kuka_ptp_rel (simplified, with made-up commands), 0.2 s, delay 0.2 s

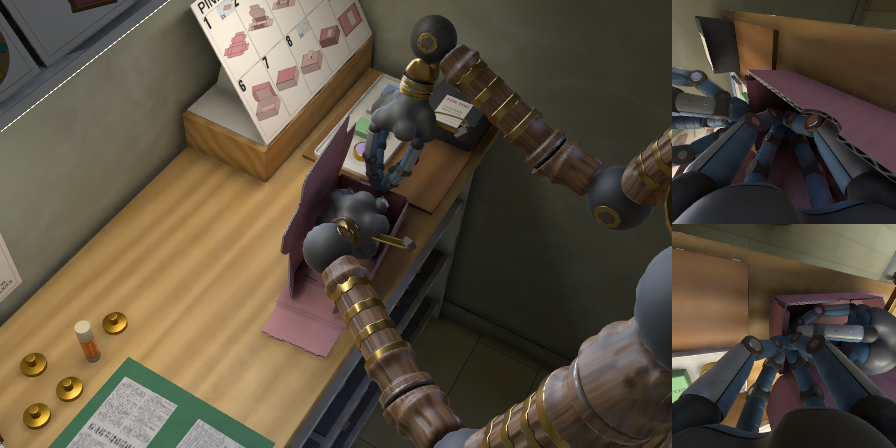R joints 26 12 -20 103 31 -112 -50, 610 -207 884, 3 41 -91, 55 76 36, 0, tips 0 -8 179, 10 1 179, 1 11 181, -9 2 180. L joints 33 15 -66 87 58 -55 -12, 618 -166 830, 19 -81 -56, -78 23 -59, 0, tips 0 8 179, 9 -1 180, -2 -8 180, -12 1 180. Torso joints 459. Base. Camera 171 737 1983, 32 -56 -77, -85 -53 4

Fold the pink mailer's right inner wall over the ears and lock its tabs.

R: PTP_REL {A1 -0.80, A2 -0.34, A3 -1.45, A4 0.85, A5 -4.52, A6 0.17, A7 0.55}
R: SET_thumb({thumb_x 0.0, thumb_y 1.0, thumb_z -1.4})
R: SET_index({index_x -1.5, index_y 0.4, index_z -2.5})
R: SET_middle({middle_x 0.0, middle_y -1.9, middle_z -2.3})
R: SET_ring({ring_x -1.5, ring_y 0.4, ring_z -5.3})
L: PTP_REL {A1 -0.01, A2 0.02, A3 0.02, A4 -0.08, A5 0.06, A6 0.00, A7 -0.06}
L: GRIP(0.3)
